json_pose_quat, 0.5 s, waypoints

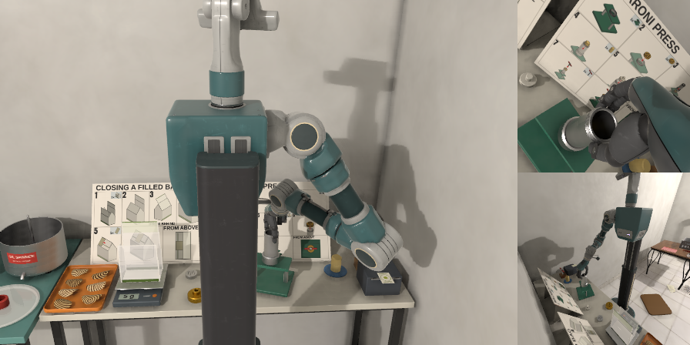R 375 -147 952, -1 -2 -100, 100 10 -1, 41, tips 12 17 124, 25 73 125, 7 73 126, -10 43 56, -22 42 51. Base. Camera -869 -4 1688, 92 -7 -38, -7 -100 2
{"arm": {"position": [0.375, -0.147, 0.952], "rotation": [0.003, 0.672, 0.741, -0.010], "gripper": 0.041, "thumb": [0.012, 0.017, 0.124], "index": [0.025, 0.073, 0.125], "middle": [0.007, 0.073, 0.126], "ring": [-0.010, 0.043, 0.056], "little": [-0.022, 0.042, 0.051]}, "base": [0.000, 0.000, 0.000]}

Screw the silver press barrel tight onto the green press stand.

{"arm": {"position": [0.375, -0.148, 0.951], "rotation": [0.003, 0.679, 0.734, -0.012], "gripper": 0.025, "thumb": [0.022, 0.040, 0.119], "index": [0.022, 0.060, 0.122], "middle": [0.006, 0.060, 0.122], "ring": [-0.010, 0.042, 0.056], "little": [-0.021, 0.041, 0.052]}}
